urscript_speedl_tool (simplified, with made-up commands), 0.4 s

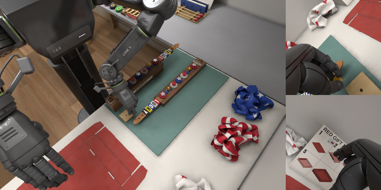R -200 322 90, 0 100 0, 67 0 -74, 81, tips 13 -10 103, 18 89 104, 3 89 105, -11 90 102, -24 88 86. L -120 653 357, 1 100 0, -62 0 78, 6, tips 13 -31 104, 20 -49 105, 5 -50 105, -9 -35 48, -18 -34 44. Base. Camera 723, -8 83 55, 100 9 0

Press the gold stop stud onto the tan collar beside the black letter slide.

right: speedl(in_tool([0.003, 0.001, 0.000, 0.00, 0.00, 0.00]), a=5)
right: rq_move(0)
right: set_thumb([0.000, 0.000, 0.000])
right: set_index([0.000, 0.000, 0.000])
right: set_middle([0.000, 0.000, 0.000])
right: set_ring([0.000, 0.000, 0.000])
right: set_little([0.000, 0.000, 0.000])
left: speedl(in_tool([-0.064, -0.069, 0.024, -0.01, 0.00, 0.12]), a=5)
left: rq_move(255)
left: set_thumb([-0.001, -0.005, -0.002])
left: set_index([0.000, 0.002, -0.002])
left: set_middle([0.000, 0.003, -0.001])
left: set_ring([-0.001, -0.002, -0.003])
left: set_little([-0.001, -0.003, -0.003])
set_base([0.000, 0.000, 0.000])
